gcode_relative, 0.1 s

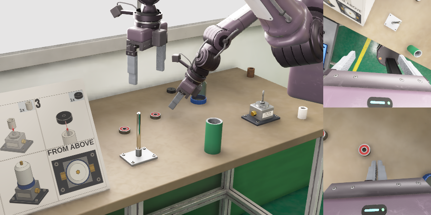R 593 -121 40, 51 16 -85, 30 -95 0, 3. L 428 288 312, 0 0 -100, 0 -100 0, 110. Camera -268 1327 762, 49 -78 -40, -84 -54 2

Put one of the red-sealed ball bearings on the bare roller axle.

T1 G91 G1 X6.1 Y8.9 Z3.7 A0.0 B0.0 C0.0 S38.0
T2 G91 G1 X-0.2 Y-0.3 Z0.2
